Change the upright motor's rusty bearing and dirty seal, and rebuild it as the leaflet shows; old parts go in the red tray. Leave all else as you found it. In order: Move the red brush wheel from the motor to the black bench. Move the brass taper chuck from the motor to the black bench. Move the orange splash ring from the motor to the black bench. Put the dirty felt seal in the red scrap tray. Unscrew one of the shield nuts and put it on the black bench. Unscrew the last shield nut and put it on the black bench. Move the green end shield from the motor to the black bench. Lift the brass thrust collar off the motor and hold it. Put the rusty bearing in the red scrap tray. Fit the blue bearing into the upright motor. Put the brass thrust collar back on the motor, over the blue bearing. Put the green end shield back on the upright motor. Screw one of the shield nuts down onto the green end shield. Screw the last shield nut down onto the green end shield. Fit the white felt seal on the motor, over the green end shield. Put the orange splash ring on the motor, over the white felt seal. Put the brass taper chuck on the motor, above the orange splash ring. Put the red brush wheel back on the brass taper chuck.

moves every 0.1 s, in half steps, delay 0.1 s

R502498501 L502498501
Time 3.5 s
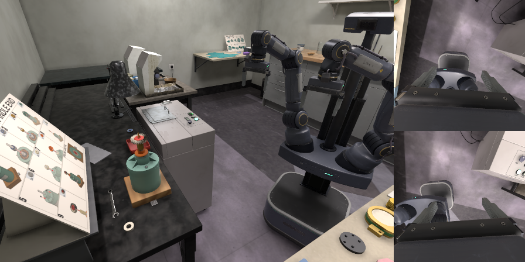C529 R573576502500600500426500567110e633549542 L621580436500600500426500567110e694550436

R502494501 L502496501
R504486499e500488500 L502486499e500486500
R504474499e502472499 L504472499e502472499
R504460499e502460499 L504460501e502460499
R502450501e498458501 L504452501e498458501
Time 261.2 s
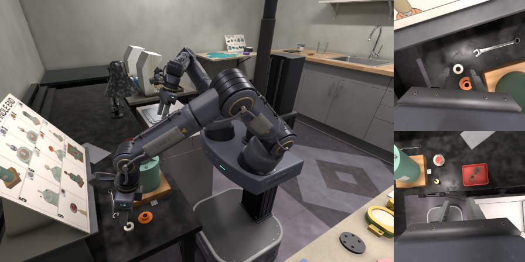C529 R456601469467593482453500588048e485548557 L442635353480598497488500599048e519536361

hold
hold
hold
L502512501
L502526501
L502534501
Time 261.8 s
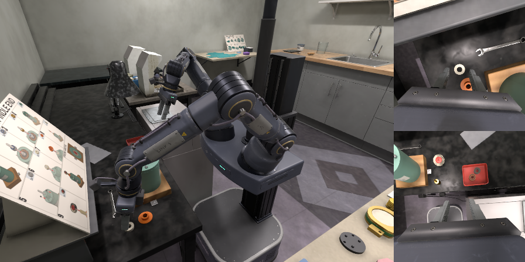C529 R456601469467593482453500588048e485548557 L442638353480598498488500599048e519537361

L502528499
L502524501
L502516499
L502508499
L502502499
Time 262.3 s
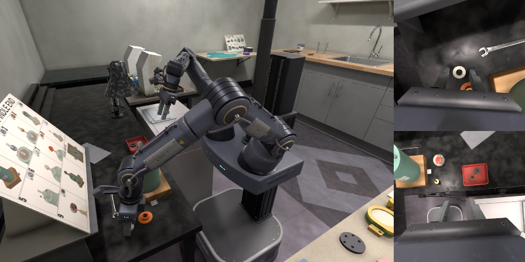C529 R456601469467593482453500588048e485548557 L442645353480598498488500599048e516540360

hold
L502498501501500502460
L502498501501500502460
L502498499500500500460
hold
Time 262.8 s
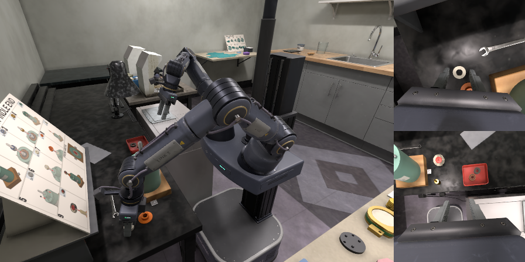C529 R456601469467593482453500588048e485548557 L442645353479598498488500599047e516540360

L500500500500500500460
hold
hold
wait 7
L501480502
L502458506
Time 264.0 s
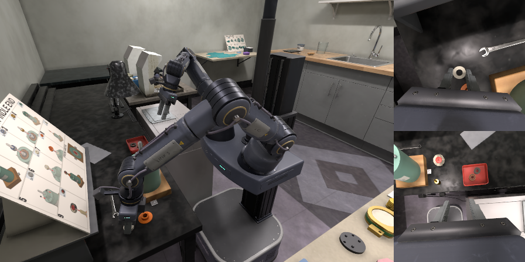C529 R456601469467593482453500588048e485548557 L442645353480598498488500599030e516540360

L504434514
L506420523
L507406533
L506402540
L507404544
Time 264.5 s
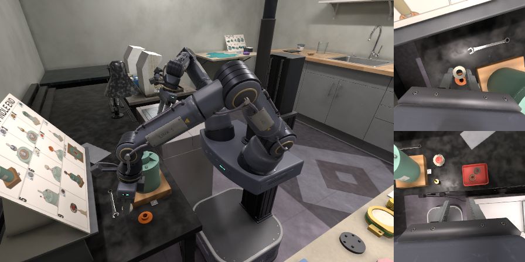C529 R456601469467593482453500588048e485548557 L443625359479598498488500599030e522531364

L508406546
L509406549
L510408553
L511414557
L511416565
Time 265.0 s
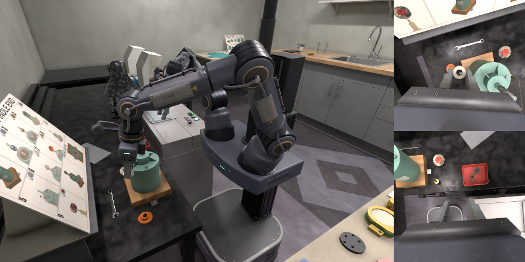C529 R456601469467593482453500588048e485548556 L444601372479598498488500599030e531521372

L512426571
L512436577
L513458575
L512482569
L509502549
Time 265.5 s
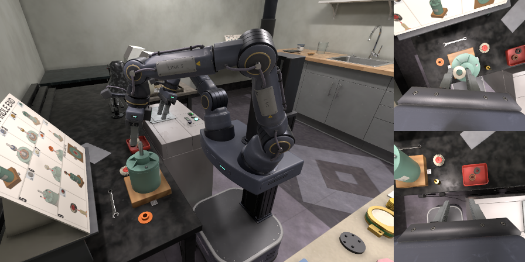C529 R456601469467593482453500588048e485548556 L447585392479598498488500599030e535516380

L506512531
L505510511
hold
hold
hold
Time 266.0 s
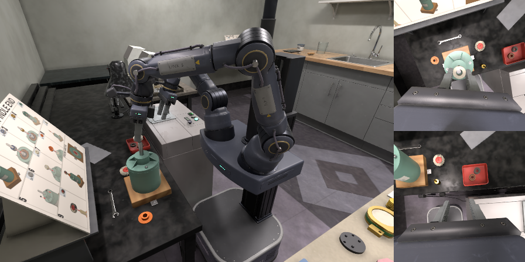C529 R456601469467593482453500588048e485548556 L448587397479598498488500599030e535515382

L504508499
L506516498
L504518499
L504516499
L504520499
L502526499
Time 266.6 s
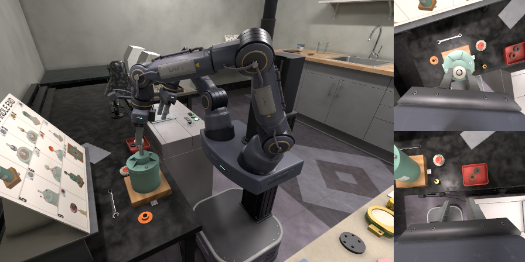C529 R456601469467593482453500588048e485548556 L448591397480598498488500599030e535515382

L502536499e488508493
L502544499e486508493
L502540499e487508497
L502530499e489506499
L502520499
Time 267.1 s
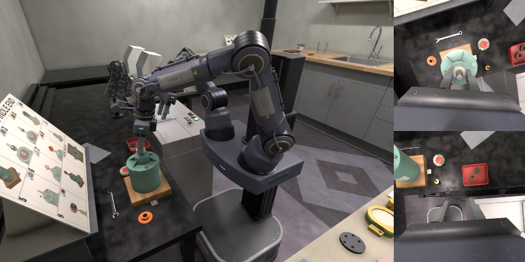C529 R456601469467593482453500588048e485548556 L448600397480598498488500599030e532517381

L502516499
L502508499
hold
hold
L502504499500500500515
hold
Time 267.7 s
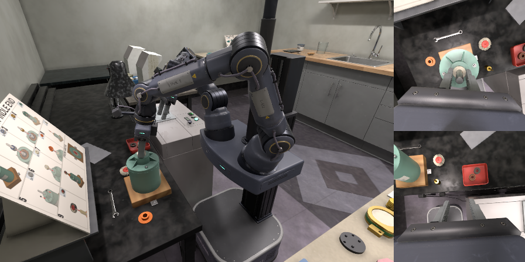C529 R456601469467593482453500588048e485548556 L448603397479598498488500599030e531517381

hold
hold
hold
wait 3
L502480499
L502458499
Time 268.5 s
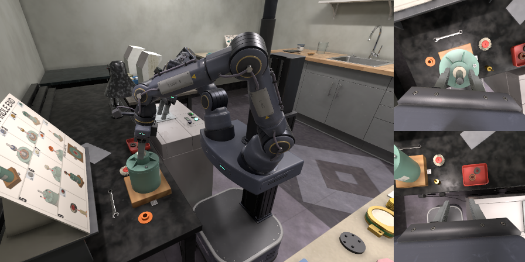C529 R456601469467593482453500588048e485548556 L448604397480598498488500599045e531518381

L502434499
L505426497500500500497
L508430483499500498500
L510448468501500496500
L513480447500498494507
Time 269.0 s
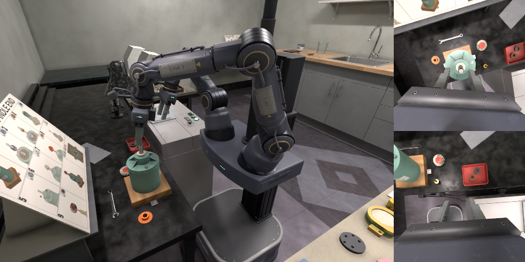C529 R456601469467593482453500588048e485548557 L449587395480598497488500599045e535515381

L515514430500498494500
L513546424500500492500
L512566429502500491500
L511580433501498489500
L510584442501498489500
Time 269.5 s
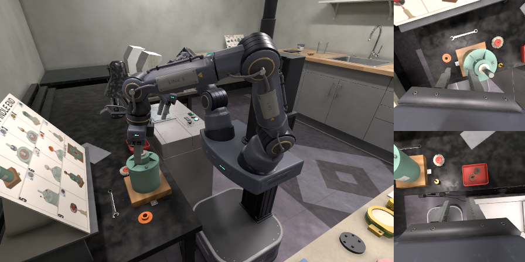C529 R456601469467593482453500588048e485548557 L452597377488599499487500599042e535517375

L508590450500500492500
L507594455500500492500
L507592463502500491500
L506596467502498491500
L507588478500498494500
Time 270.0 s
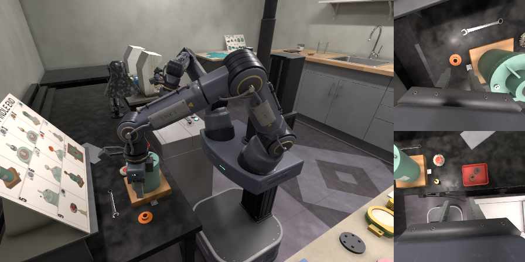C529 R456601469467593482453500588048e485548557 L453621365497600500487500599042e526526368

L505574486498500494500
L502552493
L503534495500500500500
L503516497
hold
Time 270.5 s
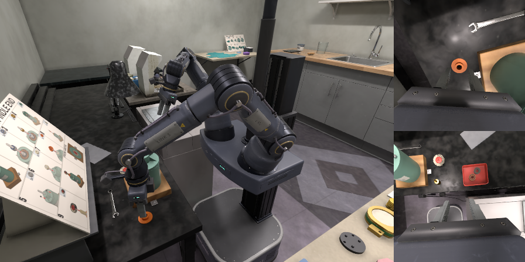C529 R456601469467593482453500588048e485548557 L454637362500600500487500599042e519533366

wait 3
L501512502
L501526502
L502532499
L504528499
L502522499
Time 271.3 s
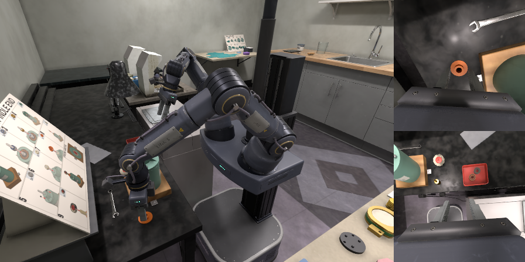C529 R456601469467593482453500588048e485548557 L454641363500600500487500599042e516536365

L502518499
L502510499
hold
hold
L502498499500500500460
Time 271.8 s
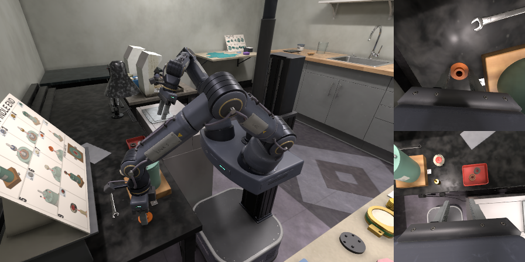C529 R456601469467593482453500588048e485548557 L454646363500600500487500599042e515538365

L500498500500500500460
L500498500500500500460
L502498499500500500463
hold
hold
hold
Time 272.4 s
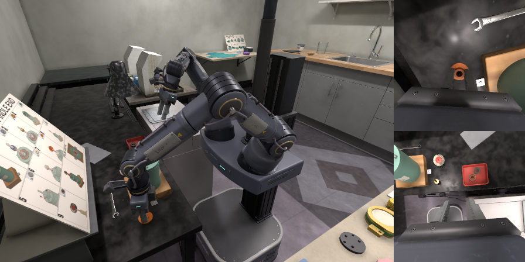C529 R456601469467593482453500588048e485548557 L454645362500600500487500599023e515538365

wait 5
L502480499
L502458499
L500430494
L501414489
L504398491
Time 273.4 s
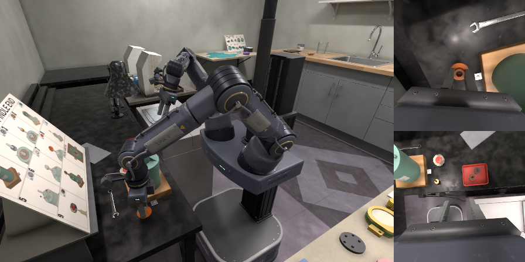C529 R456601469467593482453500588048e485548557 L453635361500600500487500599023e518534365

L505398497502502499500
L504394507500504500500
L503394518
L501400537e525476516
L501408549
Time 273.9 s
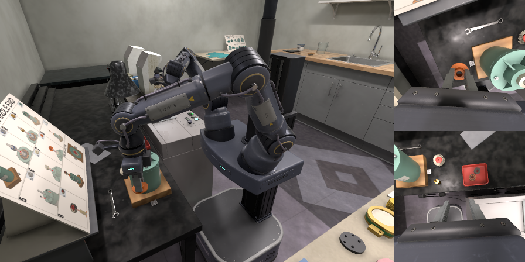C529 R456601469467593482453500588048e485548557 L454608363500600500488500599023e528525369

L500418564
L499428577502498499500
L494440588
L491452591500498500500
L487468584
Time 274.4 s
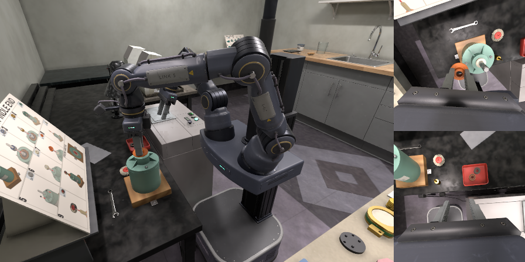C529 R456601469467593482453500588048e485548556 L452587386500600500487500599023e530519378

L486484572500498500500
L486498549
L489506530
L495506512
hold
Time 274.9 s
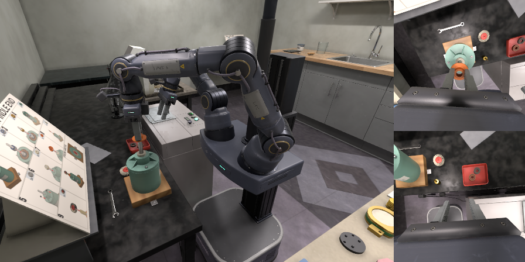C529 R456601469467593482453500588048e485548556 L448586397500600500486500599023e526520383

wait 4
L503498497
hold
hold
hold
L502508499
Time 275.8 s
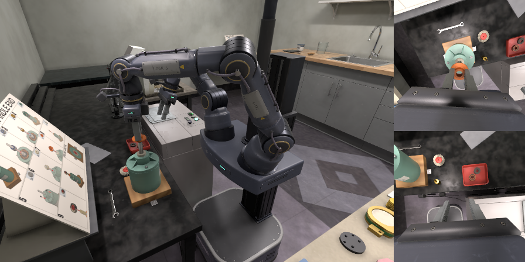C529 R456601469467593482453500588048e485548557 L448586397500600500486500599023e525520383

L502518499
L502522499
L502520499
L504528499
L503538497
